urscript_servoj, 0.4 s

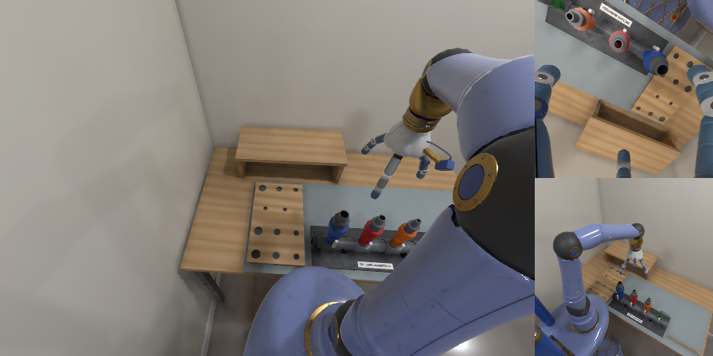R joints 1 2 -15 107 1 71 -107, 411 -102 397, 0 0 -100, 0 100 0, 142, tips 0 -82 147, 71 41 147, -71 41 147. Torso joints 585. Base. Camera 15 159 842, 61 6 -79, 10 -100 0
servoj([0.0254, 0.0365, -0.2663, 1.8685, 0.0093, 1.2381, -1.8655])
rq_move(0)
set_thumb([0.000, -0.082, 0.147])
set_index([0.071, 0.041, 0.147])
set_middle([-0.071, 0.041, 0.147])
set_torso([0.585])
set_base([0.000, 0.000, 0.0000])

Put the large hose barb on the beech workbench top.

servoj([0.0271, 0.0347, -0.2678, 1.8699, 0.0106, 1.2380, -1.8690])
set_base([0.025, 0.056, 0.0320])
